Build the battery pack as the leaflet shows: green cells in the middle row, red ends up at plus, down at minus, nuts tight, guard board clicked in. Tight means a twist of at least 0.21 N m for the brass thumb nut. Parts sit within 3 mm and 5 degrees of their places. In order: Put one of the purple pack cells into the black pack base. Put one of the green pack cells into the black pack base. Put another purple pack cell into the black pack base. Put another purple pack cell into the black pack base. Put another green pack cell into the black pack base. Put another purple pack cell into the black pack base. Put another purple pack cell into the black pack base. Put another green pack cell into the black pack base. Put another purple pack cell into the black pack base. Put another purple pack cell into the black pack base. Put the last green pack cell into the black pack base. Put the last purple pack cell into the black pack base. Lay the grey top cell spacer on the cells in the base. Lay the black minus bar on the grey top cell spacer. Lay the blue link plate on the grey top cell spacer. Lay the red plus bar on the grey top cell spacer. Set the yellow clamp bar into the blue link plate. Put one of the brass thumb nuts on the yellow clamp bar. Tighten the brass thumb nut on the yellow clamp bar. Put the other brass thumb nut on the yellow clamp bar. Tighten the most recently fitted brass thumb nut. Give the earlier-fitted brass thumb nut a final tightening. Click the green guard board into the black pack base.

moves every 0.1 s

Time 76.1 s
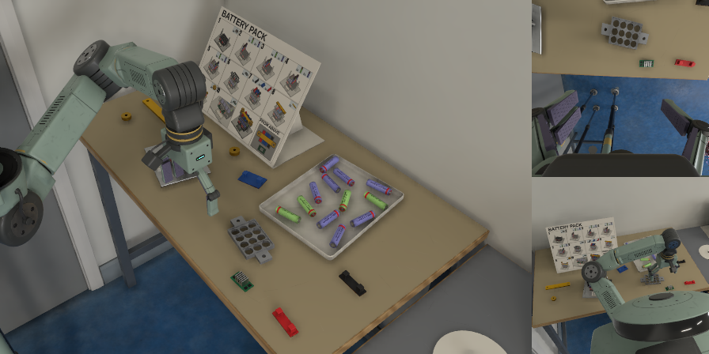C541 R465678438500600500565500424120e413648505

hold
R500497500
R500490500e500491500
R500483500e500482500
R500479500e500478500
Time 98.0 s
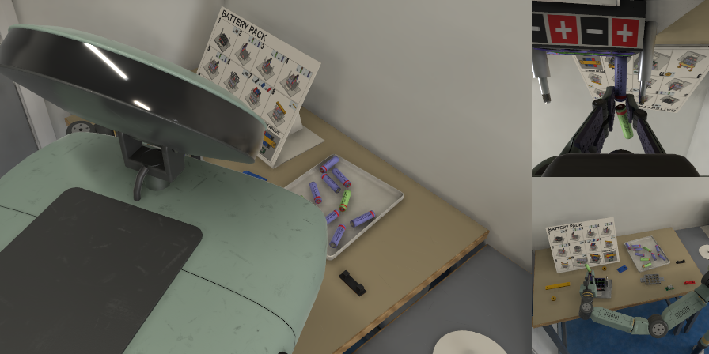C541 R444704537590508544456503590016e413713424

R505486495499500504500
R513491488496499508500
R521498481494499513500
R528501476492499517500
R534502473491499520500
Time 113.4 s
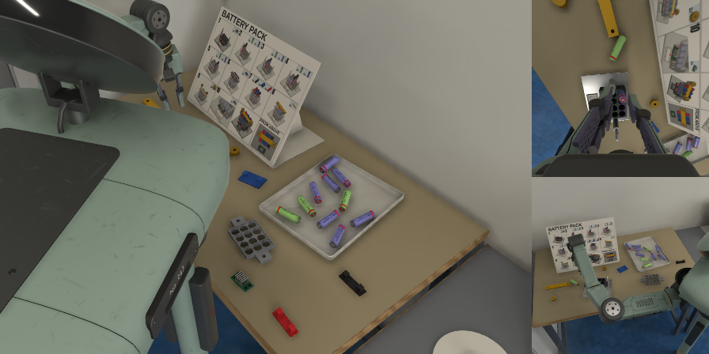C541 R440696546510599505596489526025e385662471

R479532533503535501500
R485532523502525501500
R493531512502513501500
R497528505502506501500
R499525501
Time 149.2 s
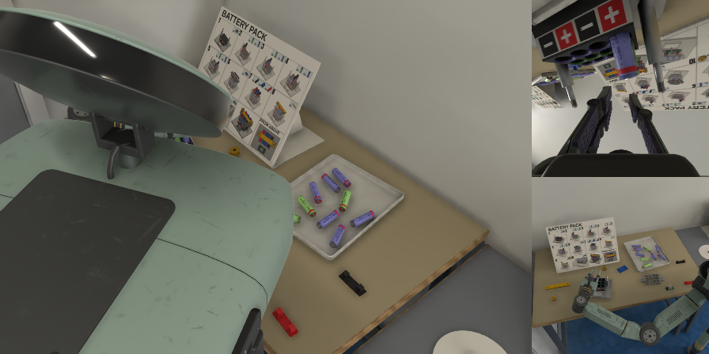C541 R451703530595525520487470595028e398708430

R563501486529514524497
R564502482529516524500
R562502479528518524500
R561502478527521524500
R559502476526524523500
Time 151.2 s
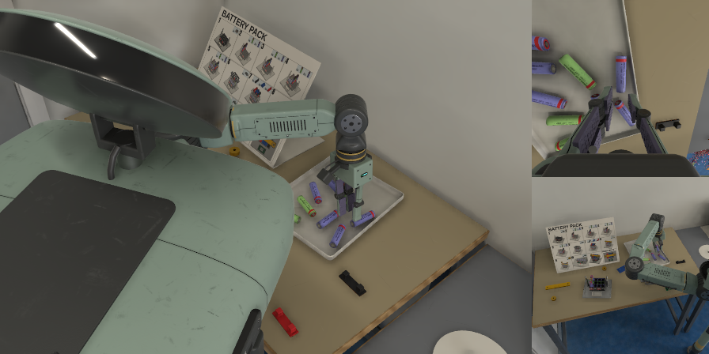C541 R550718467510599488553485417025e454670473

hold
hold
hold
R501504499
R502507499499501500500
R502511498
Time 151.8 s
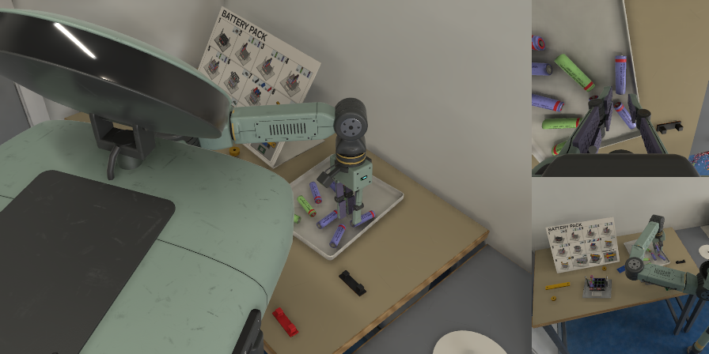C541 R550720467510599488553484416025e454671473

R502513499
R502512499
R501509500
hold
hold
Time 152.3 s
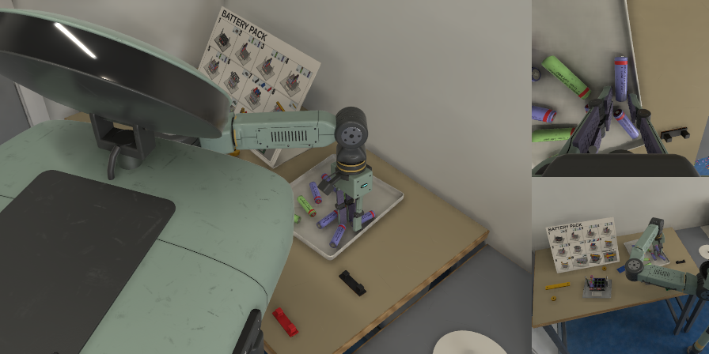C541 R551725467510599487552484416025e455674474

R500500500500500500475
R500500500
hold
hold
hold
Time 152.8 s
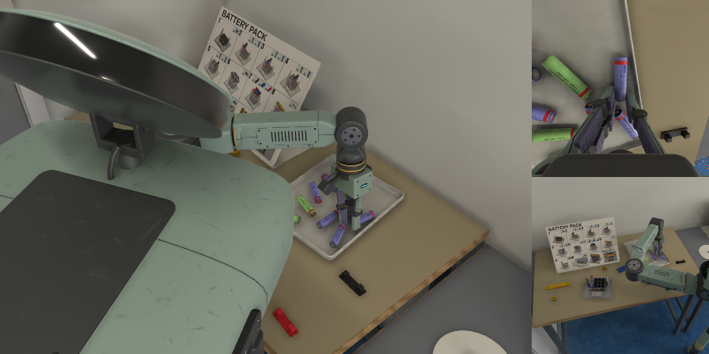C541 R551725467510599487552484416017e455674474

hold
R500499500
R500494500
R500488500
R501482500
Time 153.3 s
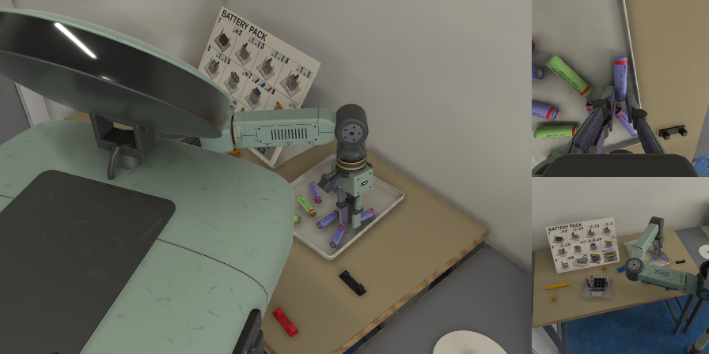C541 R551722467510599487552484416016e455673474

R501479500
R500481500
R499486499
R500492500
hold
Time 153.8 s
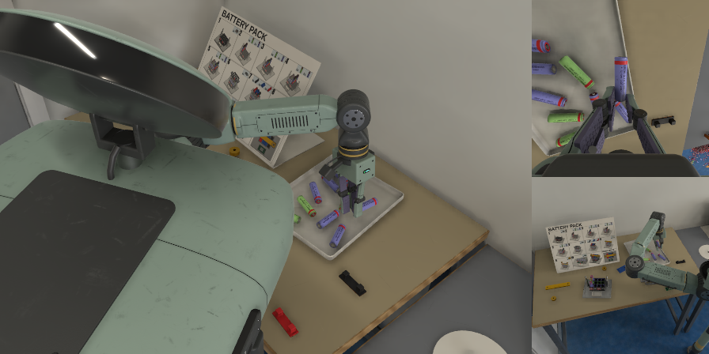C541 R551714467510599487552484416016e456668474

hold
hold
R498495501500499499500
R495488503500497498500
R485476509499489496500
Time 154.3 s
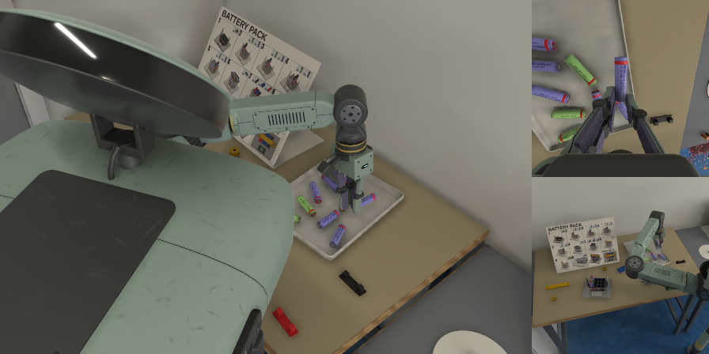C541 R549710467512598487555483418016e454668473

R473468517498480492500
R459473526495471487500
R450483533492465484500
R446492536488461483500
R446497535486462482500
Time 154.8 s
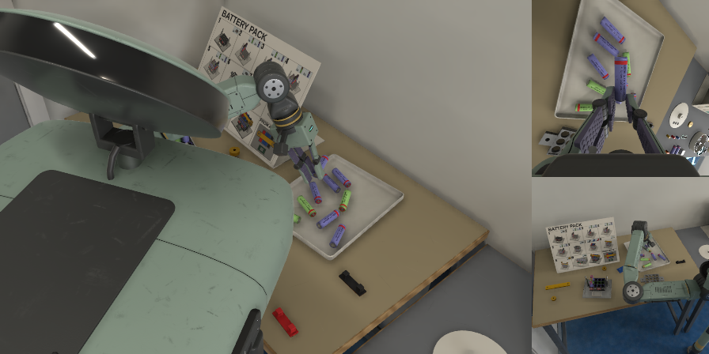C541 R525700483544589492583456467016e422674462

R445499535483463481500
R446499535480465481500
R445499536477466481500
R447498534475469480500
R446497534473471480500
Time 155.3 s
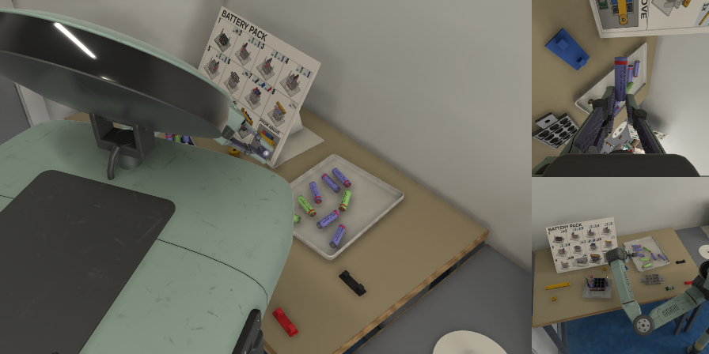C541 R496699501577564499559430540016e399695439

R443496535471473479500
R444497536469476478500
R446499537468479478500
R445500537467482478500
R443500537465485477500
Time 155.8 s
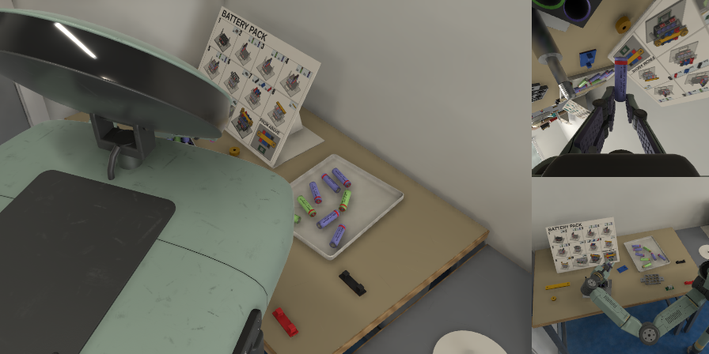C541 R465698520596528506507457590016e397706430

R447499534466488477500
R452499531468491479500
R465499523476495484500
R480500515485497490500
R492505508493499495500
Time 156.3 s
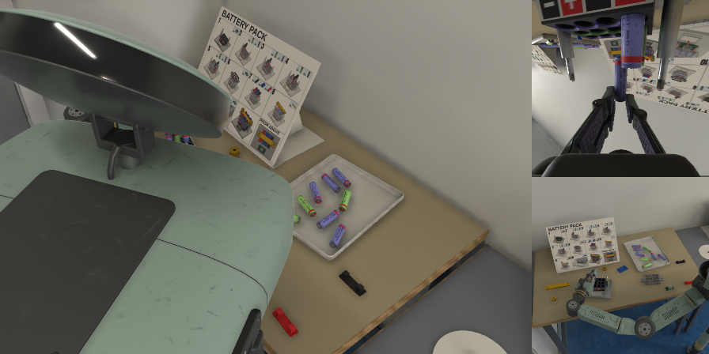C541 R445698532599501511489501599016e402705437

R499510503
R502512501500500500500
R502509501
R501505500
hold
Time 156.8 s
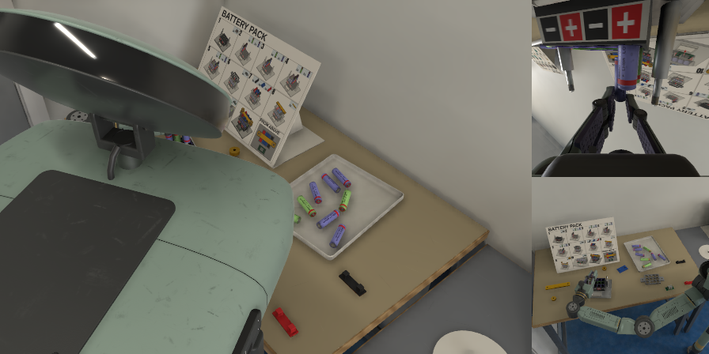C541 R445703533599501511489501599016e404707438

hold
hold
R501502500499500500500
R501504500
R500506500
R500507500
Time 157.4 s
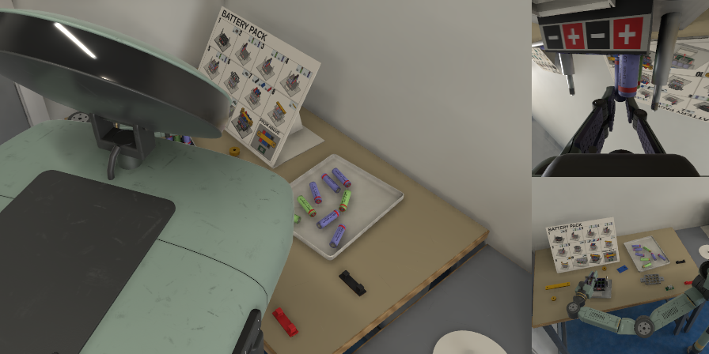C541 R446705533599501511489502599016e404708438

R501506500
R501505500
hold
hold
hold
R500503500
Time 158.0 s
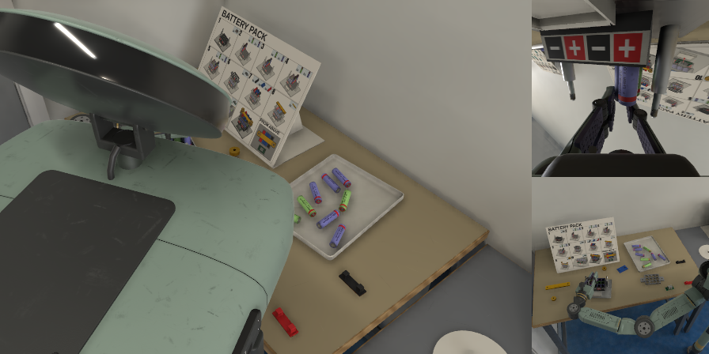C541 R446706533599501511489502599016e404708438

R500506500
R500507500
R501506500500500500515
R501504500500500500506
hold
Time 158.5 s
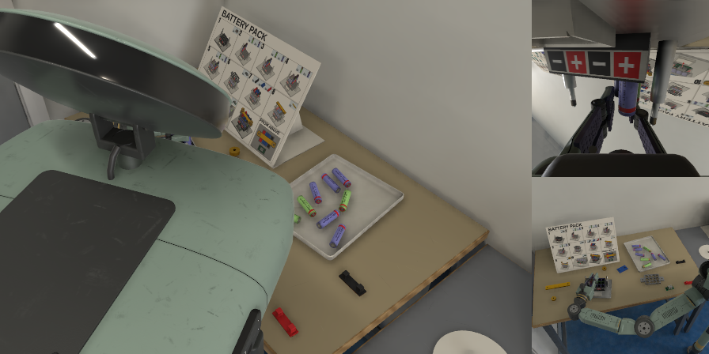C541 R446709533599501511489502599022e405709438

hold
R500499500
R500494500
R500489500
R502485499498500501500
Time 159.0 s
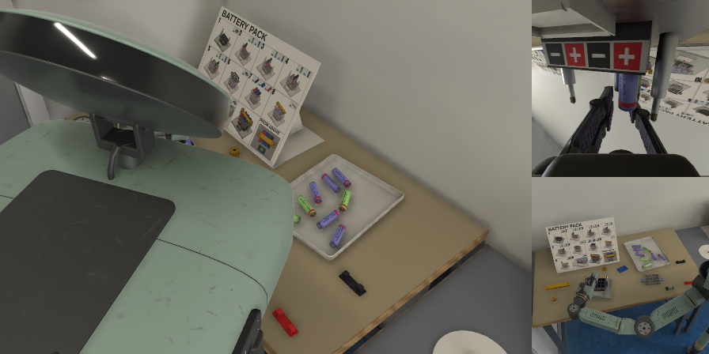C541 R446707533599501511489502599023e404709438

R506486497495500503500e491491495
R517491490487500508500
R528498483477499514505
R540502476468496521500
R546503472463493525500
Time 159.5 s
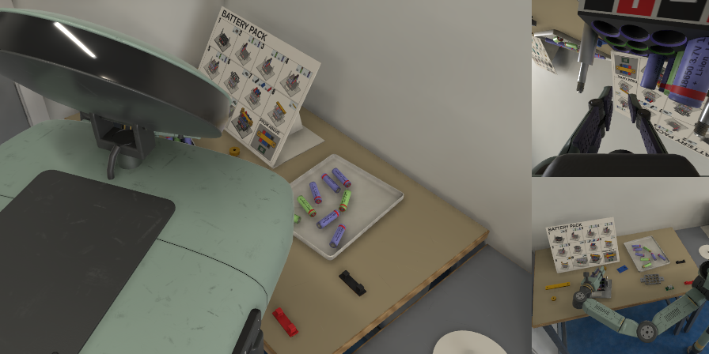C541 R458703526597524509484531594027e396702432

R551503468461488527500e478444493
R551504469462484527497e486432501
R551504469464480528500e497419510
R550503470467478529500
R550501471470474529500
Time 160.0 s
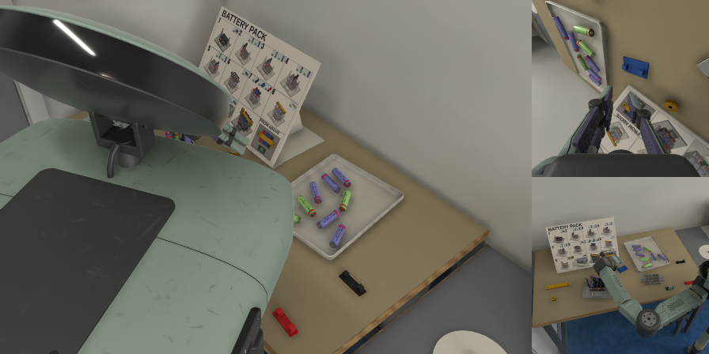C541 R485705510570571502436562545025e392664434

R550500470473471529500
R548501471478470529500
R545502473482470528500e564444527
R544508475486469528500e561476533
R541516477490469527500e559500538
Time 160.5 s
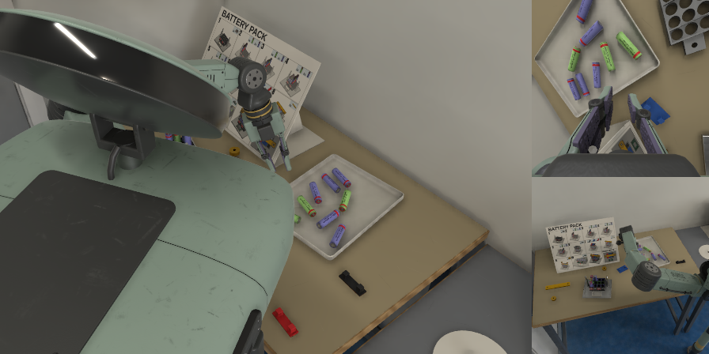C541 R511707496525597495405524479025e422630450

R533523482494475521500e548515535
R522527487497484514500e532524528
R510521493498492507500e514523517
R504512497e503517509
R501505499500499500500e498510503
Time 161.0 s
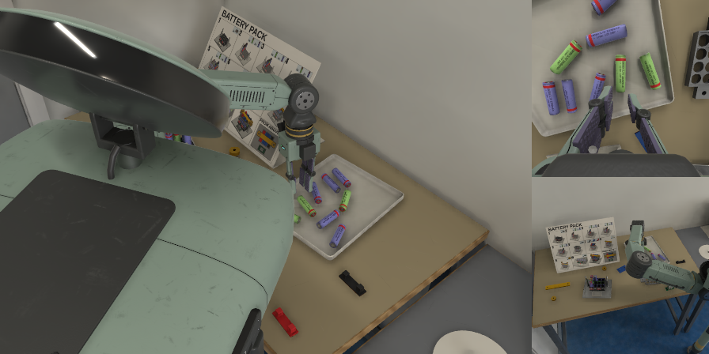C541 R521718490504600492411500454025e436639462

R500502500
hold
hold
R500503499e498506502
R501507497e497512504
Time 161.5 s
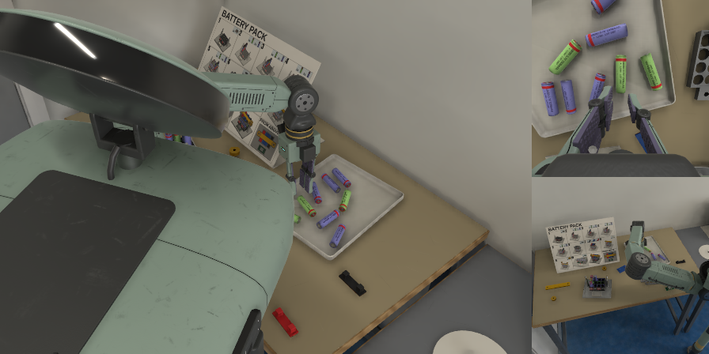C541 R521719489504600492411500454025e436641463

R501511497500501500500e497516505
R501513497e498515504
R501512498
R500509499
hold
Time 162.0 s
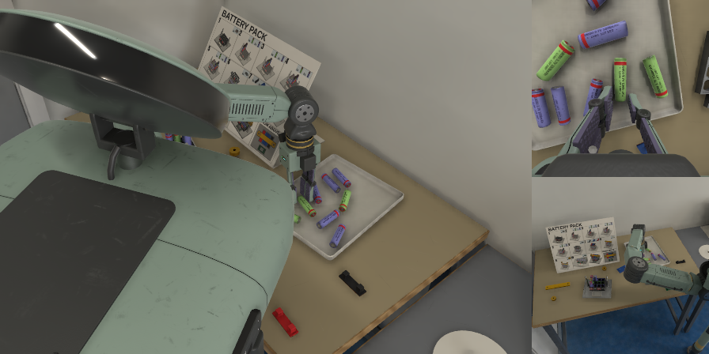C541 R522725488504600492411500454025e435647465

hold
R500501500500500500475
hold
hold
hold
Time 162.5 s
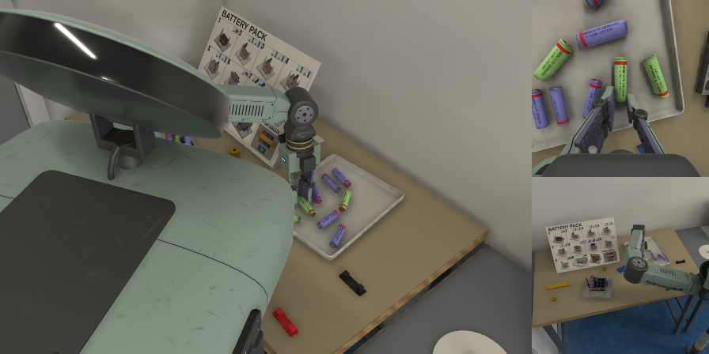C541 R522725488504600492411500454017e435647465

hold
hold
R500499500
R500494500
R500488500
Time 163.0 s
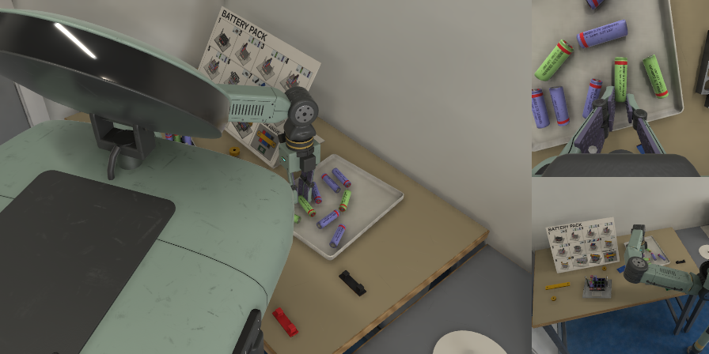C541 R522724488504600492411500454016e435647464

R499482500
R499479501
R500482500
R500486500
R500492500
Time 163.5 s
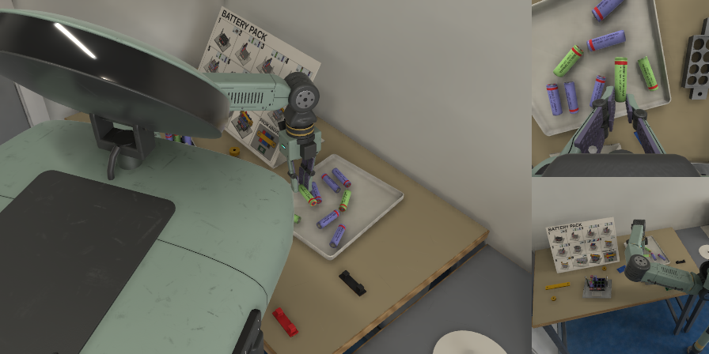C541 R522715488504600492411500454016e435643463

R500497500
hold
hold
R499495500500501499500
R496488502501503498500
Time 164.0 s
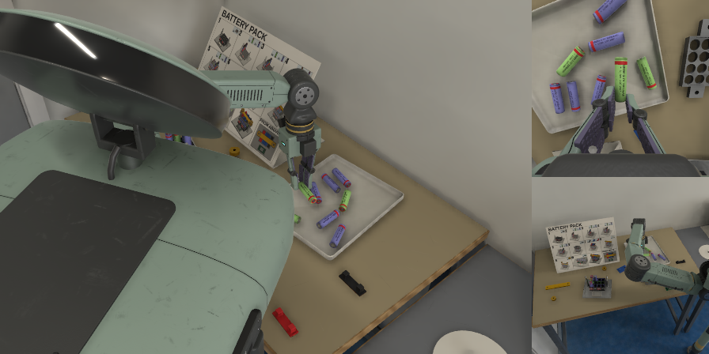C541 R521713488505600492411501455016e434642462

R486475508502509492500
R474463514503517485500
R460457522507526478500
R451455527511532473500
R446455529516534470500
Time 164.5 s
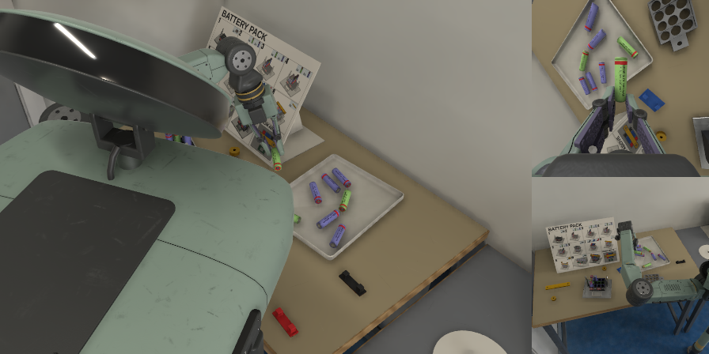C541 R502692498538593497407538498016e410650450

R444459529520534470500
R443471529525532470500
R443485529528530471500
R443494530532526472500
R443498531535523472500
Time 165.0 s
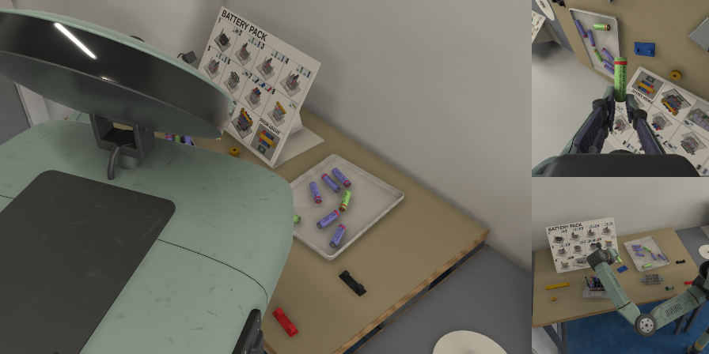C541 R472680514580560505453558567016e394683436

R444502532537519473500
R444506532539516473500
R448516530538511475500
R455526527535507478500
R469533520525503485500
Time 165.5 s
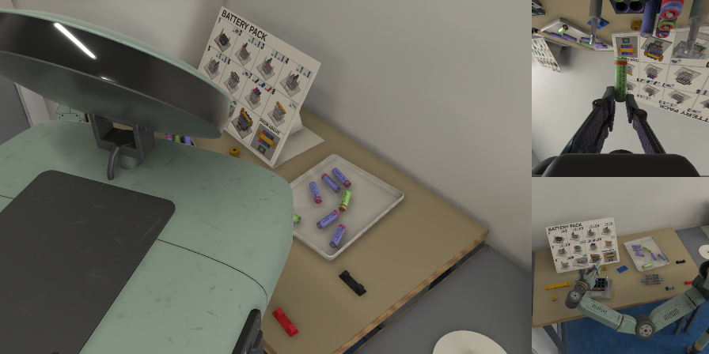C541 R444688528598514510489511599016e402705438

R483536513515501491500
R493534506
R498530502502500499500
R500521500
R501512500
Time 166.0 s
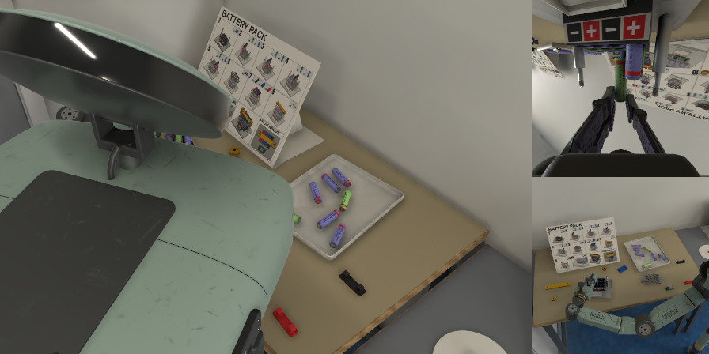C541 R441702530599508511489502599016e407711439

hold
R500501500
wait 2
R500501500
R500503500
R500506500499500500500
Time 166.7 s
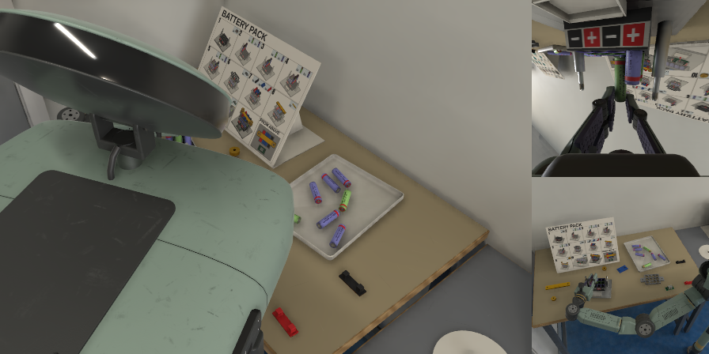C541 R441704530599508511489502599016e407712439

R501507500
R501506500
R500505500
hold
hold
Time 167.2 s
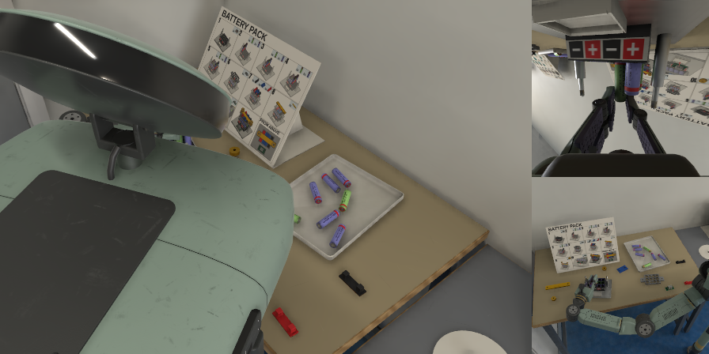C541 R441706531599508510489503599016e408713439

R500500500
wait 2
R500502500
R500505500
R501507501
R501507501500500500514
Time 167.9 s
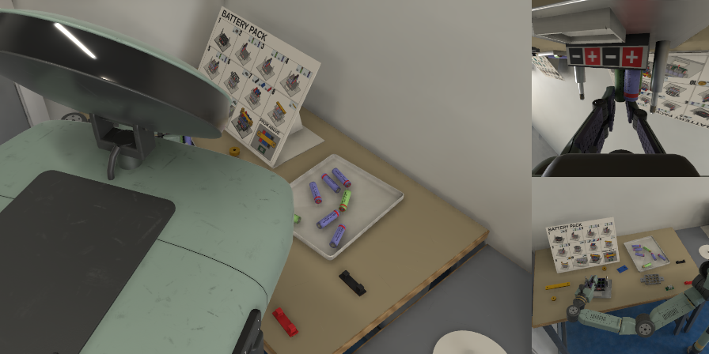C541 R441709531599508510489503599017e408713439

R500504500500500500506
hold
hold
hold
R500496500
R501489500501500501500
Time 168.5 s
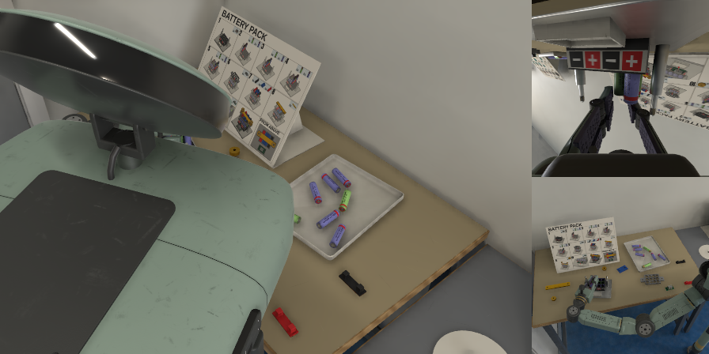C541 R441709531599508510489503599023e408713439

R504476497504501503500
R511465492508501505500
R523458482517503512500
R536457473527505518505
R545465466534509523500
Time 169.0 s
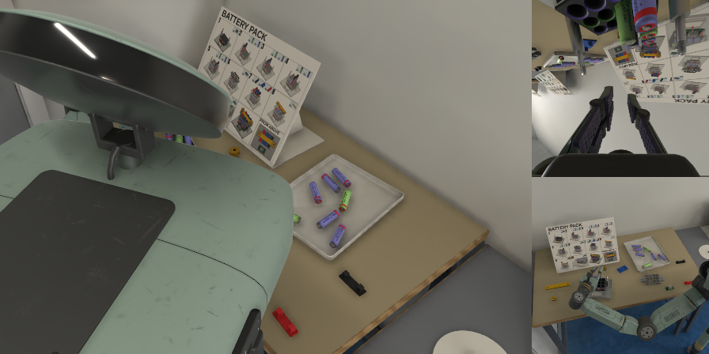C541 R451690524597523510495477597023e404711435

R549478462536512525500
R551491461537516526500
R550500462535520526497
R552503462533524527500
R552503462531526527500
